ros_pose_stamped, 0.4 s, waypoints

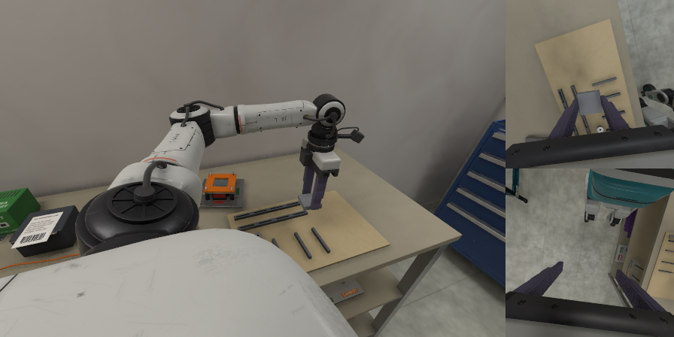R 371 -104 1205, 0 0 -100, 0 100 0, 128. L 422 471 984, 0 0 -100, -19 -98 0, 53. Base. Head 70 33. Camera 101 84 1393, 29 79 -54, 94 -34 0
right_pose: {position: {x: 0.3715, y: -0.1038, z: 1.2054}, orientation: {x: 0.000, y: -1.000, z: -0.001, w: 0.000}}
right_gripper: {position: 0.1280}
left_pose: {position: {x: 0.4221, y: 0.4712, z: 0.9839}, orientation: {x: -0.996, y: 0.094, z: -0.002, w: 0.000}}
left_gripper: {position: 0.0531}
base: {forward: 0.0000, left: 0.0000, turn_left: 0.000}
head: {pan: 1.220, tilt: 0.575}

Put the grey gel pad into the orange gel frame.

right_pose: {position: {x: 0.3712, y: -0.1039, z: 1.2055}, orientation: {x: 0.000, y: -1.000, z: -0.001, w: 0.000}}
left_pose: {position: {x: 0.3319, y: 0.5835, z: 0.9860}, orientation: {x: -0.992, y: 0.128, z: -0.001, w: 0.000}}
left_gripper: {position: 0.0431}
head: {pan: 1.219, tilt: 0.575}
